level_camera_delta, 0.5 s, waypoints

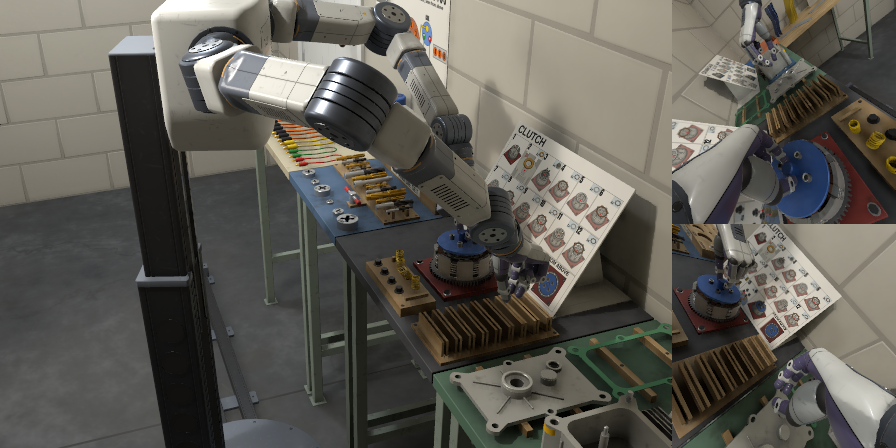R 292 725 1112, 1 100 0, 72 -1 69, 10, tips 15 34 124, 23 59 125, 6 59 126, -10 40 66, -21 39 59. L 262 774 1428, 0 100 -2, -37 2 93, 7, tips 16 -31 124, 16 -62 125, 7 -45 63, -10 -43 56, -22 -42 51. Base. Camera 1746, -1 46 89, 100 2 0

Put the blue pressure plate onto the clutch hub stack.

R500500500t501500500r500500500l501500500 L500518500501500499493t502484495i501515495m500500500r500501500l500500500
